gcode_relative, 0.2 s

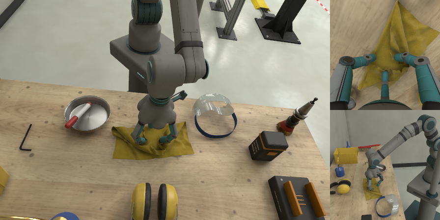R 351 418 19, 2 2 -100, 60 80 2, 60, tips 0 -39 178, 35 20 178, -35 20 179. Camera 666 662 654, -52 -36 -78, -70 70 15

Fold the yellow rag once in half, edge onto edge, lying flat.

G91 G1 X1.4 Y1.8 Z-0.4 A0.0 B0.0 C0.0 S56.8
M100 (thumb) 0.0 1.3 -0.3
M100 (index) -0.3 -0.4 0.5
M100 (middle) 1.3 -1.0 -0.3
